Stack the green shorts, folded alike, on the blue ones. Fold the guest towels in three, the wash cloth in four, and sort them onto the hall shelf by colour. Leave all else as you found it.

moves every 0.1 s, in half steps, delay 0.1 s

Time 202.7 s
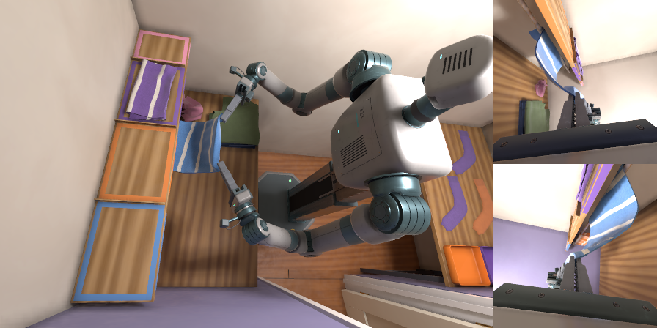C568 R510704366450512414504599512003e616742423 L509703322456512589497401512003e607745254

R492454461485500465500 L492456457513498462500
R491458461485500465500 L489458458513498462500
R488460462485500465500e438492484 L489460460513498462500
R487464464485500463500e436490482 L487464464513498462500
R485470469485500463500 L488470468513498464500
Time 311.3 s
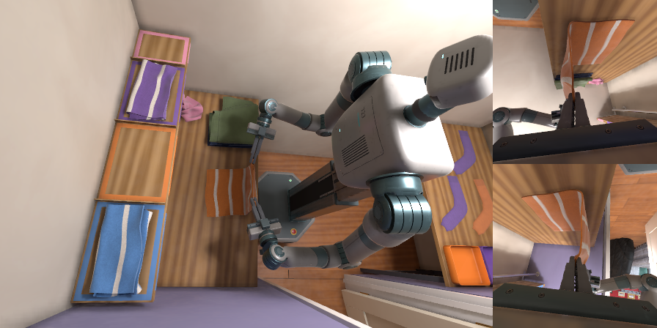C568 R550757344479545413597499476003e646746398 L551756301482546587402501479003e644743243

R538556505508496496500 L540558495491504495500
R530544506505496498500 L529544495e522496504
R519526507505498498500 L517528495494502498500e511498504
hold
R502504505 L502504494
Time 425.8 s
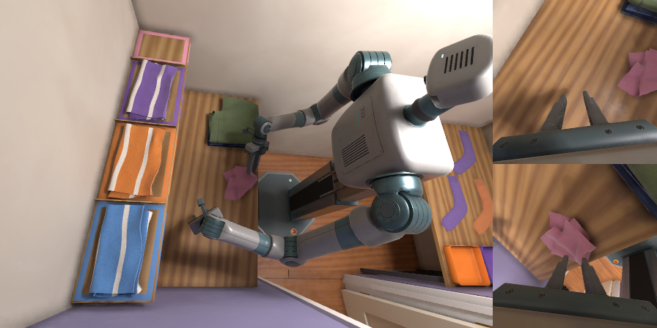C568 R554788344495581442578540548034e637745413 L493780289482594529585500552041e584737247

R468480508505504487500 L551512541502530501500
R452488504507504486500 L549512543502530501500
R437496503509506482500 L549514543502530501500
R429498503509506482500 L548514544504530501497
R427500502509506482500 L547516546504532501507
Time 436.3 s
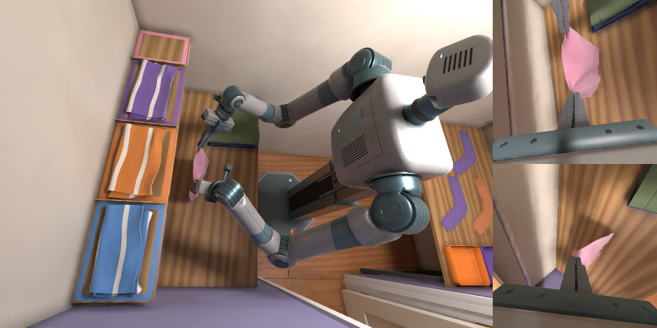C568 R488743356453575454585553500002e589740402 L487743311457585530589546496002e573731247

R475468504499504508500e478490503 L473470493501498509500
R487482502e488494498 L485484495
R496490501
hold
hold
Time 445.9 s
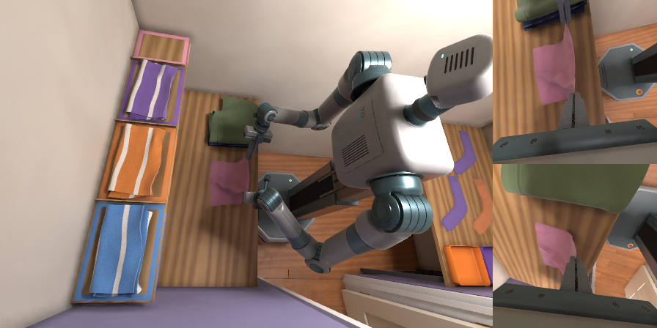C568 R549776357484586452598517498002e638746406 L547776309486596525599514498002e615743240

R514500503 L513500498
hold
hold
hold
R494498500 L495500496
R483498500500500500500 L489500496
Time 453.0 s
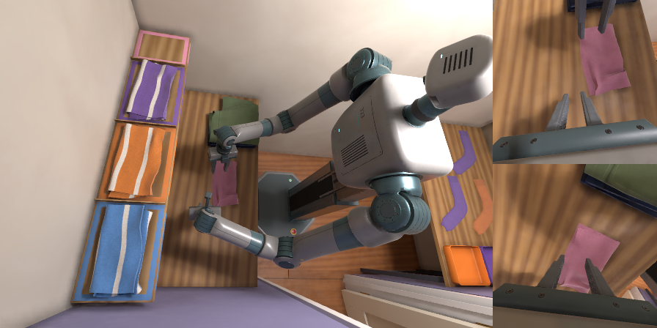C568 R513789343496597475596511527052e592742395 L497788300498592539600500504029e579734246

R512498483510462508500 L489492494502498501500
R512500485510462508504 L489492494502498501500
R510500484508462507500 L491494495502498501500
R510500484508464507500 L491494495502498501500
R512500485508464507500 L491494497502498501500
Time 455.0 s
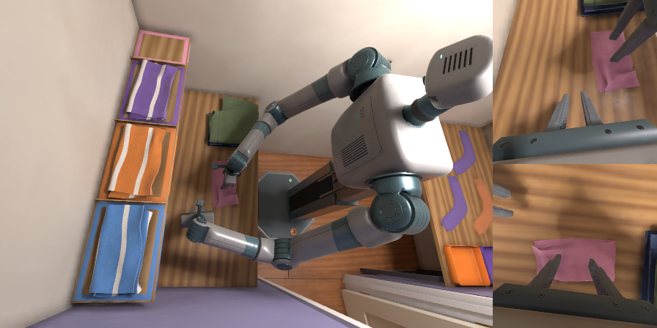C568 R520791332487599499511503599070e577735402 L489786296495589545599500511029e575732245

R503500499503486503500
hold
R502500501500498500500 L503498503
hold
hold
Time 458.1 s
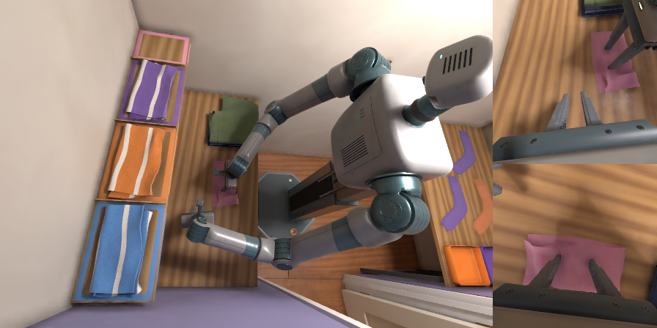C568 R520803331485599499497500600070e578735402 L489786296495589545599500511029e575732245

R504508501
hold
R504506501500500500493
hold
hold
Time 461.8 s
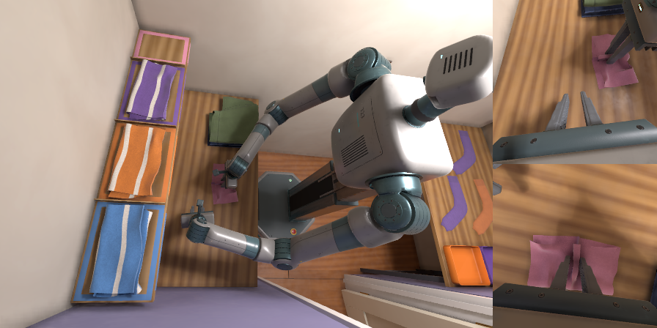C568 R520803331484599499496500600024e578735402 L489786296495589545599500511029e575732245

hold
R503504503500500500493
hold
R503506503
hold
R503506503500500500495
hold
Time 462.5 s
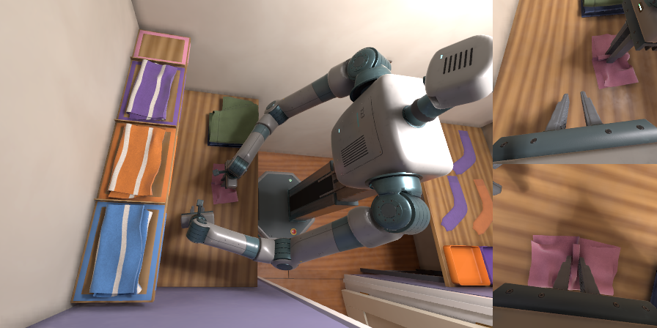C568 R520803331484599499496500600018e578735403 L489786296495589545599500511029e575732245

hold
hold
R504504501500500500494
hold
R502506501
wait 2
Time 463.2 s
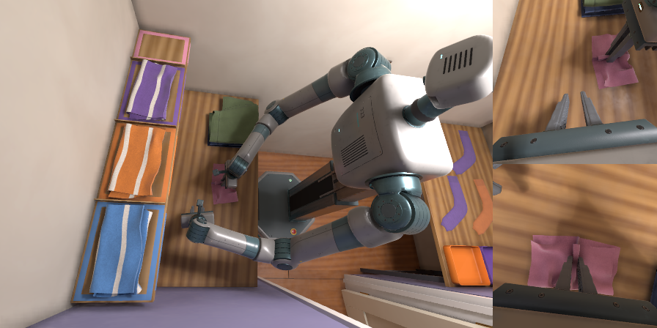C568 R520803331484599499496500600013e578735403 L489786296495589545599500511029e575732245

R504504501500500500490
L502498501
R503506503500500500496
R503506503500500500495
R503506503500500500495
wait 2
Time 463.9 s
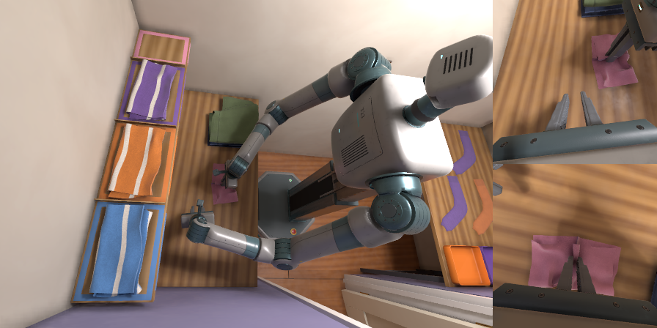C568 R520803331484599499496501600010e578735403 L489786296495589545599500511029e575732245

hold
hold
hold
R503504503
hold
R503506503
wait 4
R503502503
R503498503
R503494503
R503492503
R503490503
R502488501
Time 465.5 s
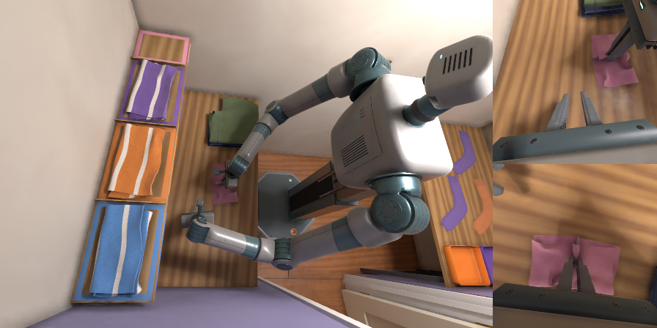C568 R520802331484599499496501600009e578735403 L489786296495589545599500511029e575732245

R502488501
R502488501
R502488501
R500488500
R500488500
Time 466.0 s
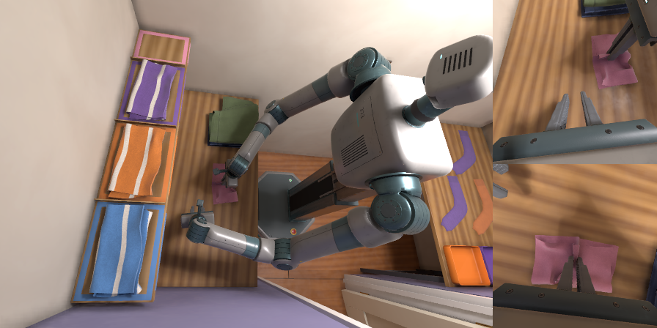C568 R520800331484599499496501600009e578735403 L489786296495589545599500511029e575732245

R500488500
R501488503
R501488503
R501488503
R502488501
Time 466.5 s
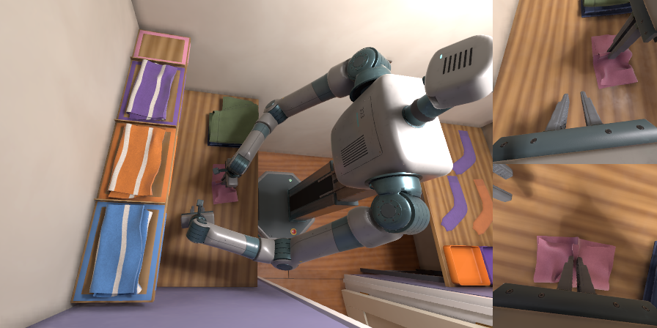C568 R520798331484599499496501600009e577735403 L489786296495589545599500511029e575732245

R502488501
R503488499
R502488501
R502488501
hold
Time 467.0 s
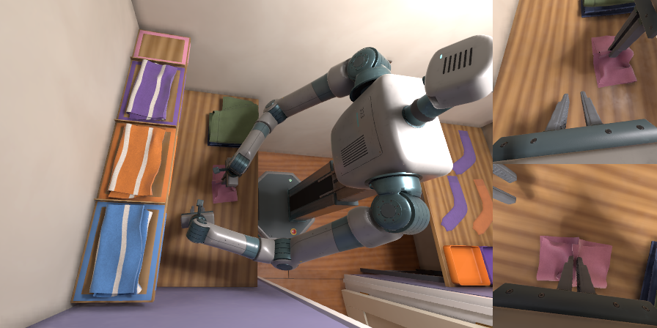C568 R520795331484599499496501600009e577734403 L489786296495589545599500511029e575732245

hold
hold
R502494501502502501500
R502488501
R500478500501502503500
R499472502501500504500
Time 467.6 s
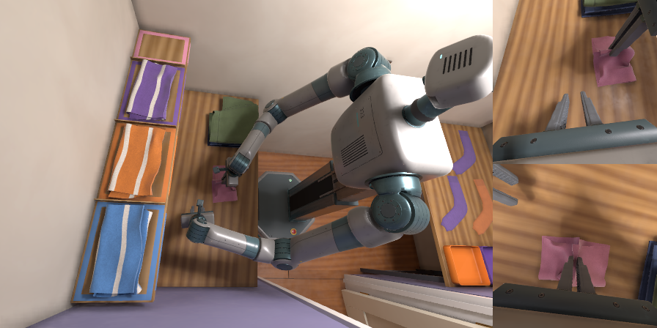C568 R520794331484599500497500600009e577734403 L489786296495589545599500511029e575732245

R497470503500500506500
R497470503
R495470502501502504500
R495468502501502504500
R494468500502502507500
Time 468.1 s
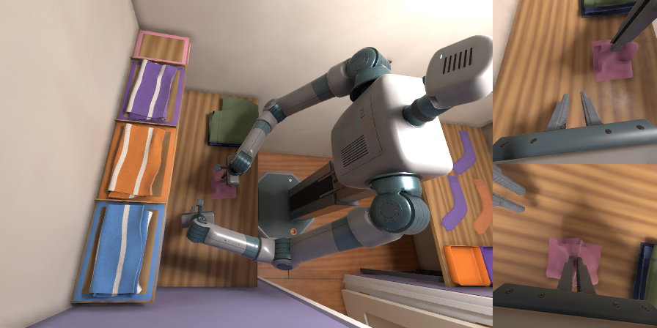C568 R519788332481598500498500600009e576734404 L489786296495589545599500511029e575732245

R493470502502502507500
R493470502499504508500
R492470504499506508500
R490472505500506511500e494494506
R487472506500506513500
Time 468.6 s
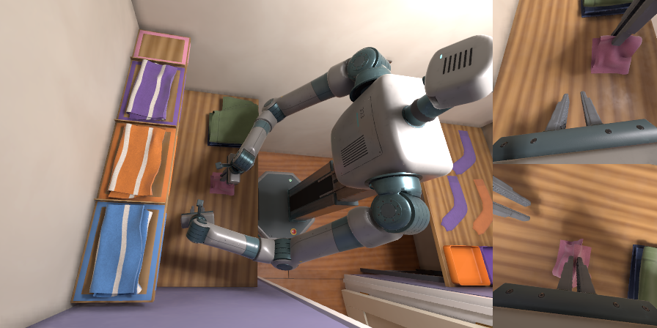C568 R517781332475597501500499600009e575733404 L489786296495589545599500511029e575732245

R485470507500506513500
R482470509498506512500
R482470509498506512500
R484472509500506513500
R486474510500506513500
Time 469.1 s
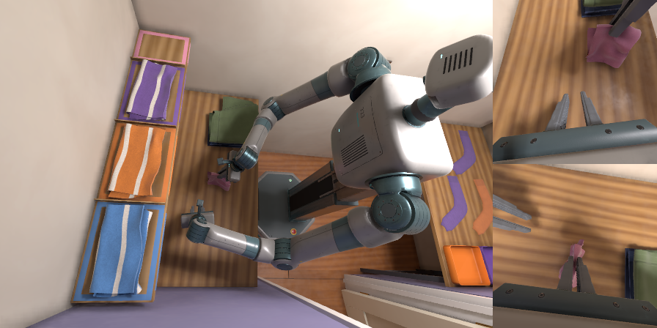C568 R513775333467594501505500600009e574732405 L489786296495589545599500511029e575732245

R486476510500506511500
R485478512499508510500
R487480512497512509500
R488480515497514509500
R488482517495514509500
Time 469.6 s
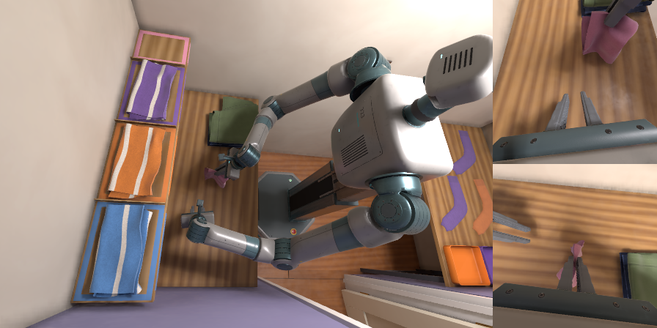C568 R509770335459591503511502599009e574732406 L489786296495589545599500511029e575732245

R485482518495514509500
R484482520495514509500
R486482523495516509500
R487482525495516509500
R487482525495514509500e500498513
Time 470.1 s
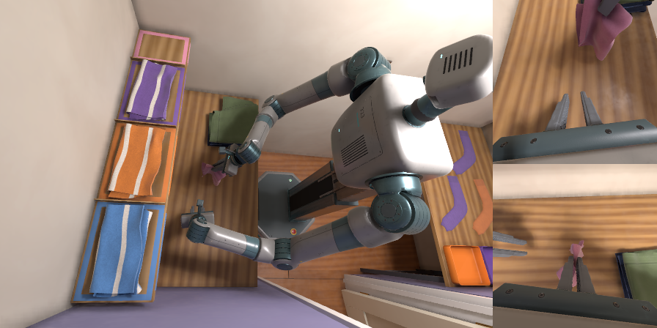C568 R506766339454589504521507598009e575733408 L489786296495589545599500511029e575732245

R486482527497514509500e499496515
R486484529497514509500
R486486529495514507500
R489490524495512507500
R491492518496510505500
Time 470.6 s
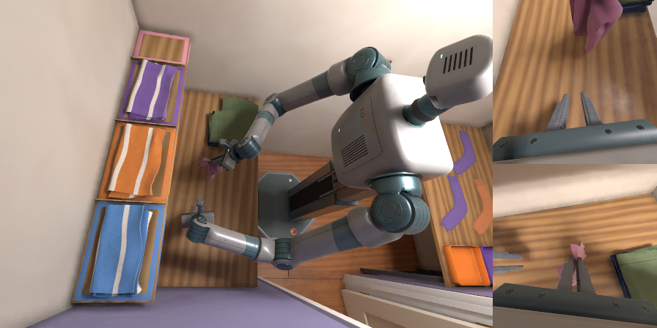C568 R502763345448585507533512594009e576732411 L489786296495589545599500511029e575732245

R497494509
hold
hold
hold
hold
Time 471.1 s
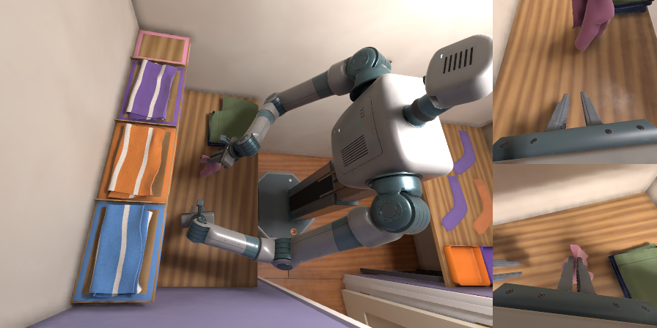C568 R501762347447584507536515592009e577733412 L489786296495589545599500511029e575732245

hold
hold
hold
hold
hold
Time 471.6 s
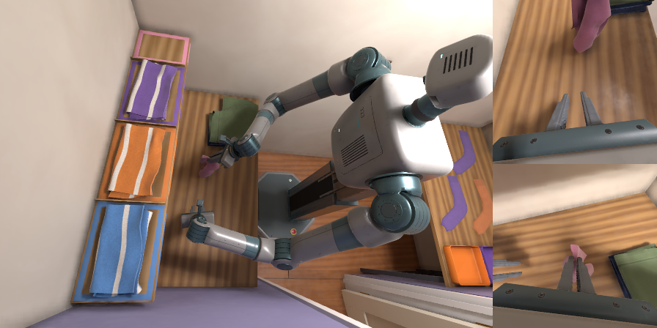C568 R501762347447584508536515592009e577733412 L489786296495589545599500511029e575732245

hold
hold
hold
hold
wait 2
Re520516479
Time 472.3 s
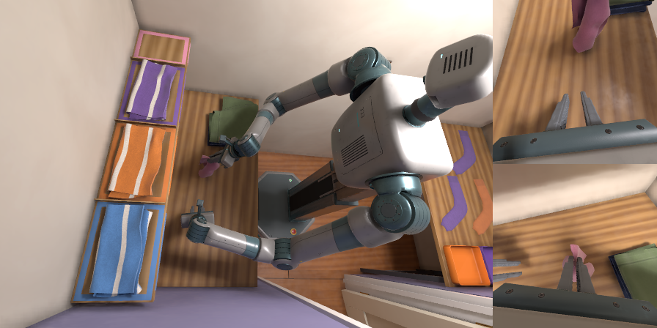C568 R501762347447584508536515592009e577733412 L489786296495589545599500511029e575732245

Re537528460
Re551534446
Re550532443
Re537522456
hold
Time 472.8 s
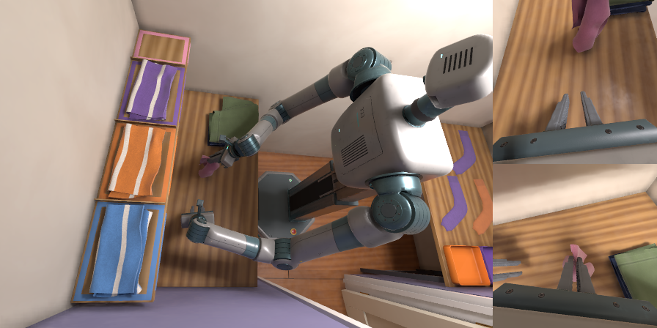C568 R500761347447585507536515592009e585738404 L489786296495589545599500511029e575732245

hold
L501498503
hold
hold
hold
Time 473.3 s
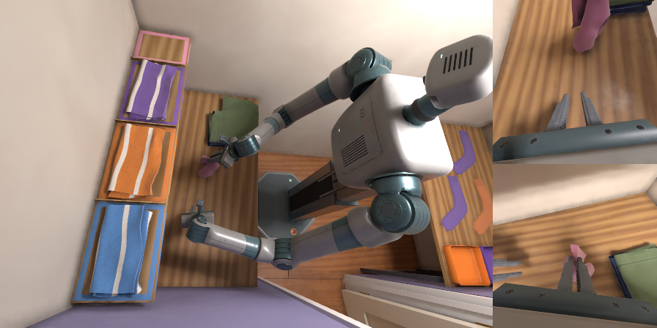C568 R500762347447585507536515592009e588740401 L489786296495589545599500511029e575732245

R499494508497504501500
R497488516494508504500
R494480528492514506500
R492474535489518507500
R490470539487520508500
R488472540485520507500
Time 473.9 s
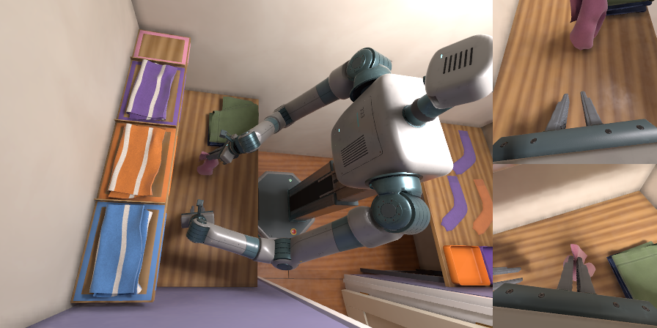C568 R499759351445583508542520588009e589740402 L489786296495589545599500511029e575732245

R488472540485520507500
R488472540487520508500
R489470538487520508500
R489470538487522508500
R490470539487522508500
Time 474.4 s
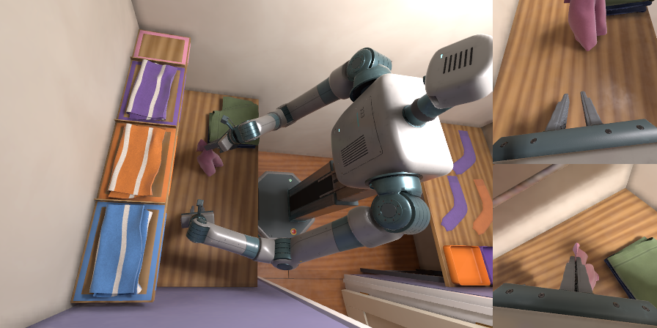C568 R496753360442581507554532578003e591741404 L489786296495589545599500511029e575732245

R490470539486520510500
R490470539486520510500
R489470538487520508500e500500506
R489470538487522508500e497498503
R489472538487522508500
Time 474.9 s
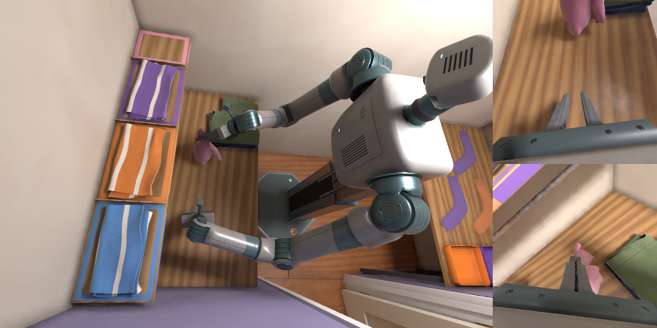C568 R493747368438578507562543565003e593741404 L489786296495589545599500511029e575732245

R489472538487520508500
R490472539487520508500
R490470539487520508500
R490472539487522508500
R490472541487522508500
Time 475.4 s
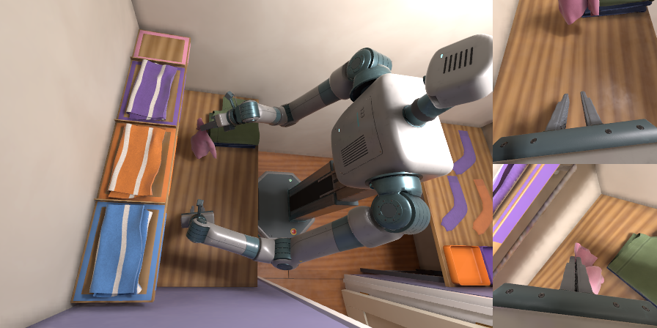C568 R490740378435575509569554547003e593741404 L489786296495589545599500511029e575732245

R490472541487520508500
R490472541486520510500
R490470541486520510500e492498499
R490470541487522508500e488496498
R490468541487520508500
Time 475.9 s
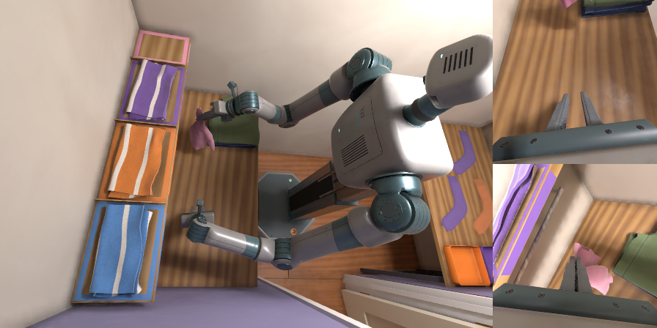C568 R487734387432572512572563529003e593741403 L489786296495589545599500511029e575732245

R490470539487520508500
R490470539487520508500
R490470539487522508500
R491470537487520508500
R492476533487518506500
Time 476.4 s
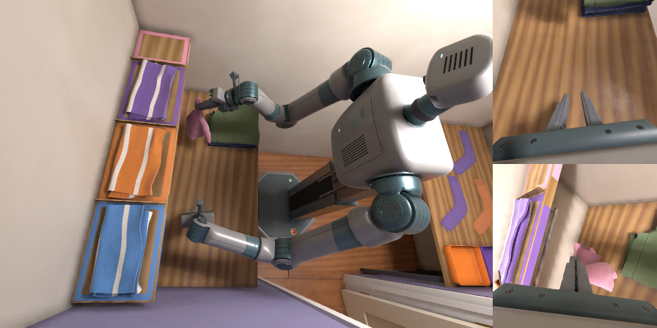C568 R484727396430570515571570510003e590740401 L489786296495589545599500511029e575732245

R495480526492514506500
R497488516494508504500
hold
hold
hold
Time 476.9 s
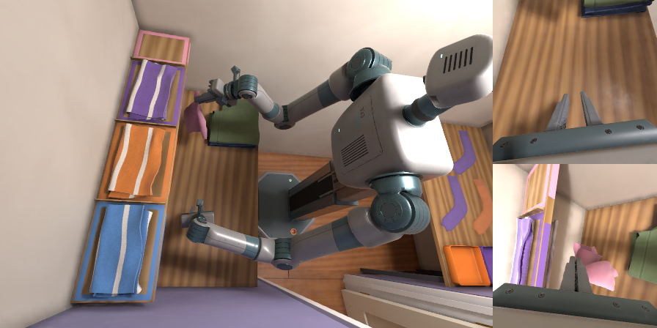C568 R483724401429568517569572499003e588740399 L489786296495589545599500511029e575732245

hold
hold
hold
hold
hold
